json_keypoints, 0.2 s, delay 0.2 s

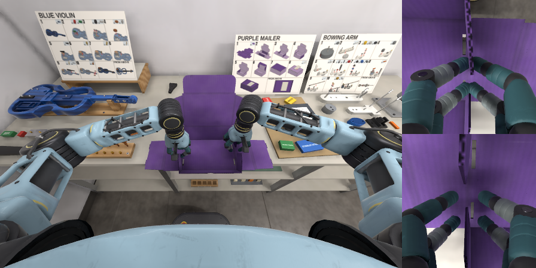R 418 -147 31, 0 0 -100, -3 100 0, 23, tips 19 -20 131, 19 19 131, -19 19 131, -19 -20 131. L 383 84 45, 0 0 -100, -2 100 0, 0, tips 19 8 130, 19 -6 130, -19 -4 130, -19 6 130. Base. Head 0 55. Camera 125 0 540, 57 0 -82, 0 -100 0
{"right": {"points": [418.1, -146.7, 150.7, 418.7, -168.3, 30.7, 417.5, -125.7, 30.6], "thumb": [18.6, -20.1, 130.5], "index": [18.6, 18.8, 130.9], "middle": [-18.6, 19.4, 130.7], "ring": [-18.6, -19.6, 130.9]}, "left": {"points": [383.0, 84.4, 165.4, 382.8, 94.2, 45.4, 383.2, 74.2, 45.4], "thumb": [18.9, 8.0, 130.1], "index": [18.6, -5.8, 129.7], "middle": [-18.6, -4.1, 129.6], "ring": [-18.6, 5.8, 129.8]}, "base": [0.0, 0.0, 0.000], "head": [0.001, 0.959]}

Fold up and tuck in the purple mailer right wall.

{"right": {"points": [418.1, -147.4, 159.2, 418.8, -173.3, 39.3, 417.3, -121.9, 39.2], "thumb": [18.7, -23.3, 130.7], "index": [18.6, 23.8, 130.8], "middle": [-18.6, 24.0, 130.7], "ring": [-18.6, -24.1, 131.0]}, "left": {"points": [384.0, 83.7, 162.4, 383.7, 93.5, 42.4, 384.1, 73.5, 42.4], "thumb": [18.9, -1.2, 125.8], "index": [18.6, 8.9, 121.7], "middle": [-18.6, 8.9, 123.0], "ring": [-18.6, -7.8, 123.1]}, "base": [0.0, -0.1, -0.001]}
